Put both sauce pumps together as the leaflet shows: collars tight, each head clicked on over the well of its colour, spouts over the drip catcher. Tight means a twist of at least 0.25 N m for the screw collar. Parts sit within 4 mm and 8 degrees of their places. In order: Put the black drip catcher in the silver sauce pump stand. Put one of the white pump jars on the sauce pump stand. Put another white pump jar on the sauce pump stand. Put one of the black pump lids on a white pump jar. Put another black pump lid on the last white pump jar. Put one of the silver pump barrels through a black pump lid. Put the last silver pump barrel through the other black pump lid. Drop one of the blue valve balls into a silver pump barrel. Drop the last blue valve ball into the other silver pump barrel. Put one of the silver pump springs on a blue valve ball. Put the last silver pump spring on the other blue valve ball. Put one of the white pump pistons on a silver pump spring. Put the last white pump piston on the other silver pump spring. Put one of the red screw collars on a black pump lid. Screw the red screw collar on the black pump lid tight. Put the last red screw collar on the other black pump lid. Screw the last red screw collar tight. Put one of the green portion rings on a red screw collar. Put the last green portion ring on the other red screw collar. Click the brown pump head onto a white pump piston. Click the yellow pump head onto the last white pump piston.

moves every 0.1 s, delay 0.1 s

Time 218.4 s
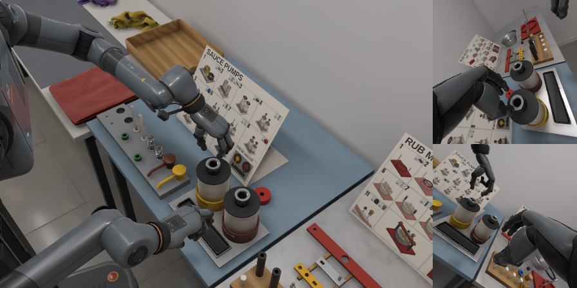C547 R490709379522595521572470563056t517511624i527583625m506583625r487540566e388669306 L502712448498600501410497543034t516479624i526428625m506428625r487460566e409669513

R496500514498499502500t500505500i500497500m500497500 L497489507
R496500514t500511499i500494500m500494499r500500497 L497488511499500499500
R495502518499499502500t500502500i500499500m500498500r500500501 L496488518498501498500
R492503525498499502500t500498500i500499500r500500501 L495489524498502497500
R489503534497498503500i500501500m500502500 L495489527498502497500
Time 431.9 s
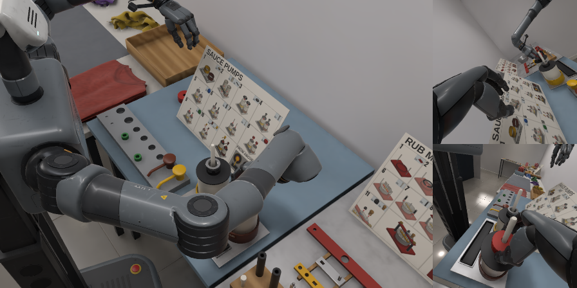C547 R524727418468592479446500584046t516516624i526578625m506579624r486542556e499654349 L480686537526594477428535560034t516479624i526428625m506428625r487460566e367661547

R501509499499502500500
hold
hold
R501509499500502501500
R500509499500504501500
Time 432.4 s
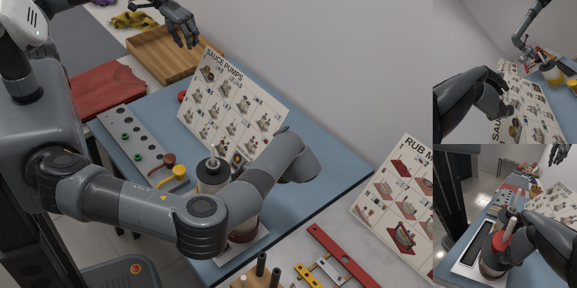C547 R524727418467592480447500585046t516516624i526578625m506579624r486542556e499654349 L480686537526594477428535560034t516479624i526428625m506428625r487460566e367661547

R500510499500505500500
R500510499499506500500
R501510499499507501500
R501510499500508501500
R501510499500507501500
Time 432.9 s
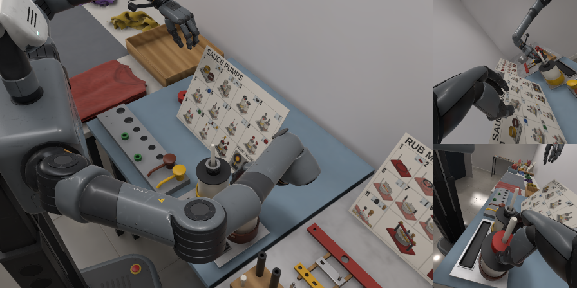C547 R523727418466592482453500588046t515516623i526578625m506579624r486542556e498654347 L480686537526594477428535560034t516479624i526428625m506428625r487460566e367661547

R501510499500505500500
hold
R501510499
hold
hold
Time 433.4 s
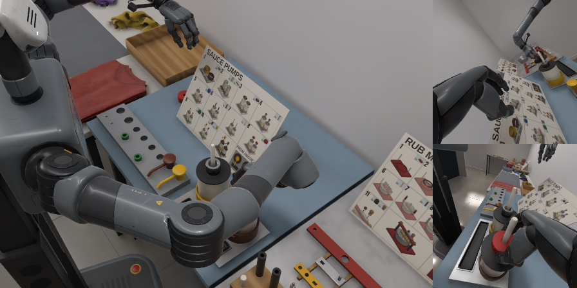C547 R523727418466593484458500591046t515516623i526578625m506579624r486542556e497653345 L480686537526594477428535560034t516479624i526428625m506428625r487460566e367661547

R501510499500503501500
R501510499500505501500
R501510499499506501500
R501510499499507501500e498499496
R502510499500508501500
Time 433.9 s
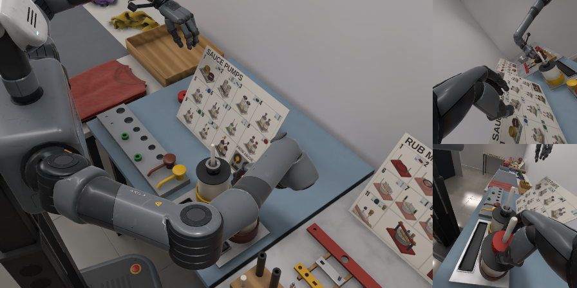C547 R523727418464592486464500593046t515516623i526578625m506579624r486542556e497652344 L480686537526594477428535560034t516479624i526428625m506428625r487460566e367660547

R502510498500508501500
R502510499500507500500
R501510499500505500500
hold
hold
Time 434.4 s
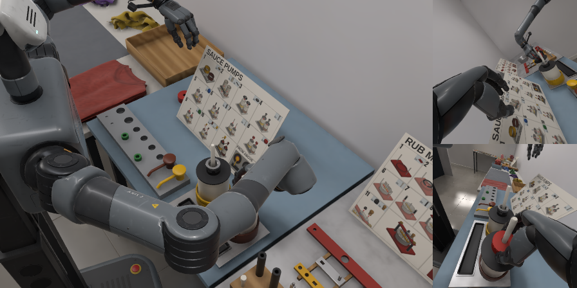C547 R523727418463592489471500596046t515516623i526578625m506579624r486542556e495652341 L480686537526594477428535560034t516479624i526428625m506428625r487460566e366660547

R502510499
hold
R502510499500502501500
R501511499
hold
R501512499
R501513499
hold
R501514498
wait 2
R501514498499503501500
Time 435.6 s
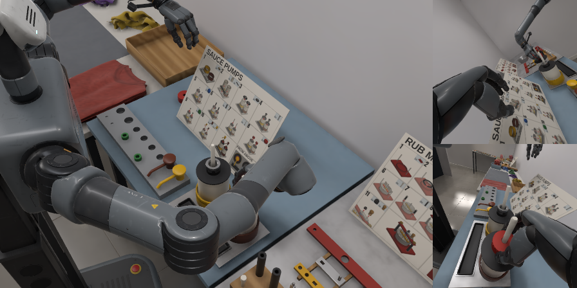C547 R523728418463592490472500596046t515516623i526578625m506579624r486542556e495652341 L480686537526594477428535560034t516479624i526428625m506428625r487460566e367660547

R501514498499505501500
R502514498500507501500
R502514498500508501500
R502514498499508501500
R502514499499509501500
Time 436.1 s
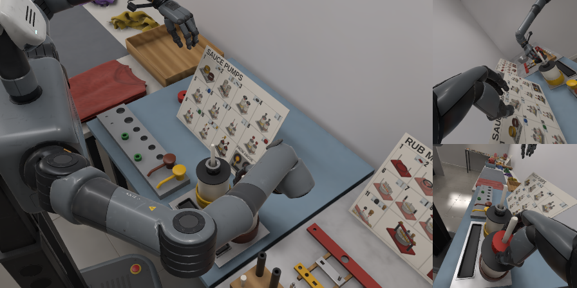C547 R523728418462592493480500598046t514515623i526578625m506579624r486542556e494651339 L480686537526594477428535560034t516479624i526428625m506428625r487460566e366660547

R502514499500508501500
R502514498500506500500
hold
R502514498499503501500
hold
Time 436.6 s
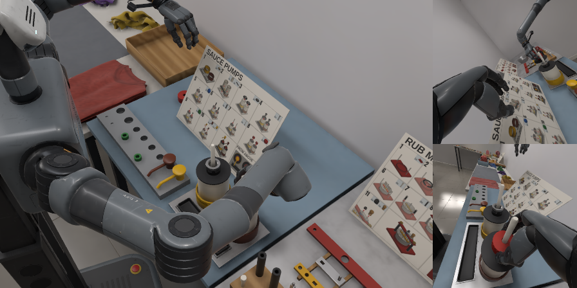C547 R523728418462593495486499599046t514515623i526577624m506579624r486542556e493651337 L480686537526594477428535560034t516479624i526428625m506428625r487460566e366660547

hold
R502512499
R502511499
R502509498
R502507498500501501500
R502504499e500497501
R501502499
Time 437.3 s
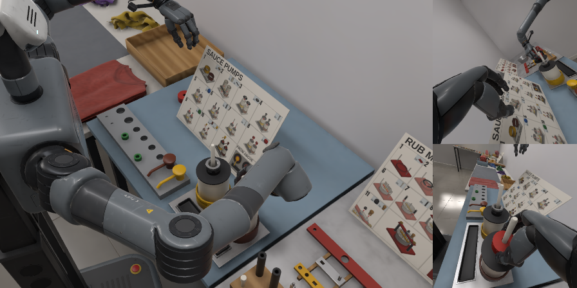C547 R523727418462592495487500599046t515515623i526578625m506579624r486542556e493651337 L480686537526594477428535560034t516479624i526428625m506428625r487460566e366660547

R501501499499501500500
R501501500
R501500500500500500500
hold
hold
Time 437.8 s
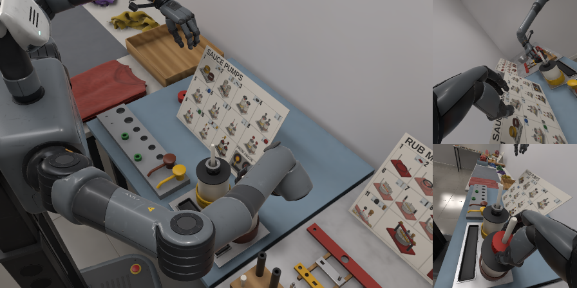C547 R523727417462592495487500599046t515515623i526578625m506579624r486542556e493649337 L481686537526594477428535560034t516479624i526428625m506428625r487460566e367660547

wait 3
R501501500
hold
hold
Rt503531493i499485498m500485497
Rt501511499i500495499m500495499
Rt500499500i500501500m500501500
Rt500499500i500501500
Rt500499500i500502500m500502500
Rt500498500i500502500m500502500
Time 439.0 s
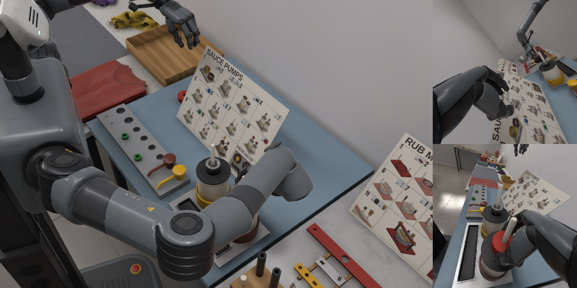C547 R523727418461592495487500599051t515513624i527580625m506581624r486542556e493649337 L481687537526594477428535560034t516479624i526428625m506428625r487460566e367660547

Rt500494500i500505500m500505500r500499502
Rt501489499i501511500m500510500r500499505
Rt501490500i501511500m500510500r500500506
Rt501495500i501505500m500506500r500499506
Rm500501500r500499505
Rr500499504
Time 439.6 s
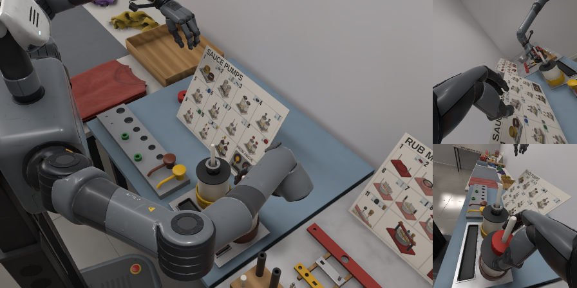C547 R524728417461592495487500599074t516502623i528592625m506592624r487541562e493649337 L481687537526594477428535560034t516479624i526428625m506428625r487460566e367660547

hold
hold
R500497500 L497500506500497502500t500501500i500498500m500499500
R500493500 L494500513499493504500t500502500i500497500m500498500
R499489500 L491501520498490506500t500505500i500495500m500496500
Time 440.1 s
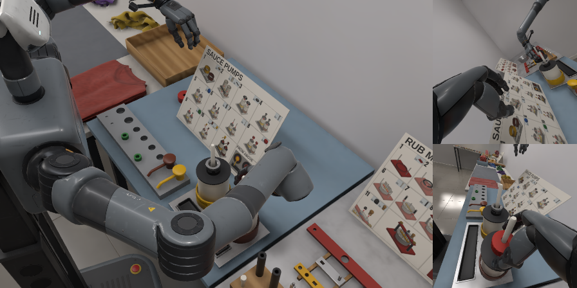C547 R524727417461592495487500599072t516502623i528591625m506591624r487540566e493649337 L481687538525594478427534559035t516479624i526428625m506427625r487460566e366660547

R499487499 L489502525498487507500t500502500i500498500m500498500
R500485499 L488502527498486508500t500506500i500495500m500494500
R501485500 L487502528498485509500t500502500i500499500m500498500e492494497
R501485500 L488502529498485509500t500507500i501493500m500493500
R500486499 L488503528498486509500t500502500i500498500m500499500
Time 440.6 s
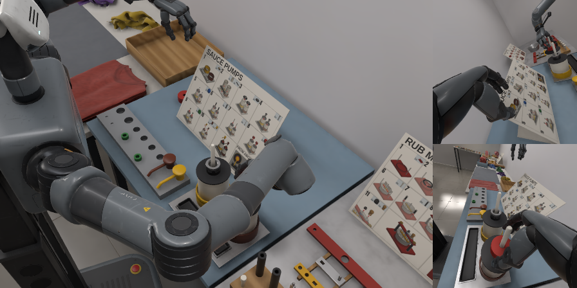C547 R524719417461592495487500599072t516502623i528591625m506591624r487540566e491646336 L473688553517596479410524536046t516484624i526422625m506422625r487460566e361659545

R499486500 L489504527498486509500t500507500i501494500m500494500
R500486500 L490507525498485509500t500502500i500499500m500499500
R500486500 L492511522498486508500t501507500i501494500m500493500
R500485500 L494517518498486507500t501506500i501494500m500494500e497493498
R501484500 L497525515497487505500
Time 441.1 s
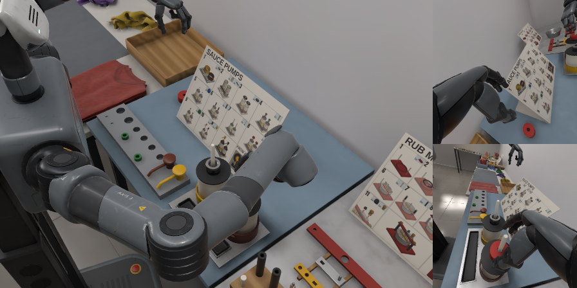C547 R524712417462592495487500599072t516502623i528591625m506591624r487540566e490644335 L468692566507597477401510510061t517492624i527415625m506415625r487460566e359656544

R500485500 L499533511496488503500
R500485500 L502538508495490502500
R499485501 L503540505495490502500e504494501
R499486501 L504538502496490502500
R499487500 L505538499496491502500
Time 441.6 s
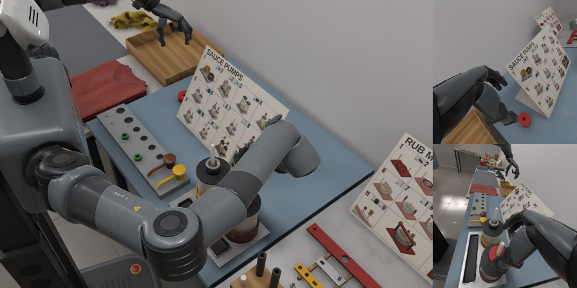C547 R523703418462592495487500599072t516502623i528591625m506591624r487540566e489641334 L468711570507595470401504489068t517495624i527411625m506411625r487460566e361654544

R500487499 L506539499496491501500
R500487498e497493500 L506540501496490501500e514495504
R500489493501503499500 L505540502497490501500
R500493486502506497500 L504538501497491501500
R499497477503508495500 L502531498497494501500
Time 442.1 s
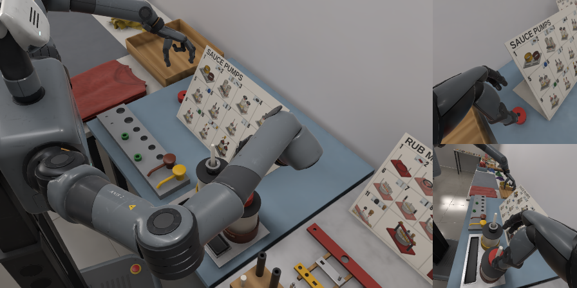C547 R524697416462592496489500599072t516502623i528591625m506591624r487540566e487639332 L470730570509593465404499473068t517495624i527411625m506411625r487460566e366653546

R498501470504510494500 L501524497499496500500
R498503467504511494500 L501518498500498500500
R499503468504512494500 L501517497
R500504470504512494500 L502516498
R500504471504511494500 L501516498
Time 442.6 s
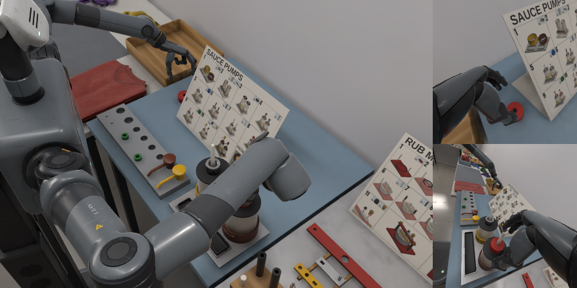C547 R523698402473596509507493600072t516502623i528591625m506591624r487540566e471637319 L471743569510592463406497467068t517495624i527411625m506411625r487460566e368663547

R500504470504511494500 L501515498
R500504469504511494500 L501515497
R499504469504511494500 L501514497
R499503471504511494500 L501515497
R499503472504511493500 L501515498
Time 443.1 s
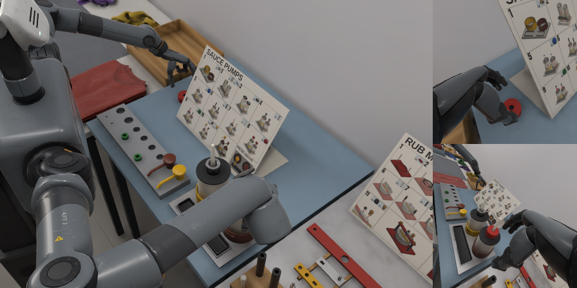C547 R524700386487597521526483595072t516502623i528591625m506591624r487540566e452636310 L472751568510592463406497467068t517495624i527411625m506411625r487460566e368669547

R499504473503511494500 L501515499
R499504477503509495500 L501513499
R499503483502506497500 L501510499
R500501490501503498500
hold
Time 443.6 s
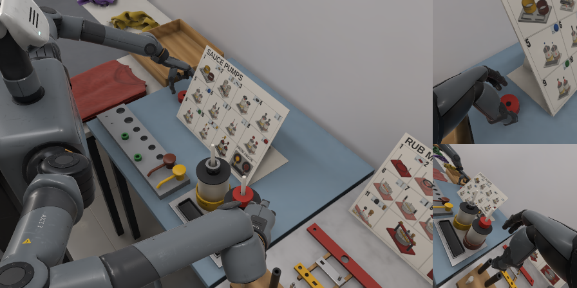C547 R523702373501596528541474588072t516502623i528591625m506591624r487540566e437634308 L472759567510592463406497467068t517495624i527411625m506411625r487460566e370675547

R500500500 L500500500
hold
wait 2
L500501500
L500503500
L500506500
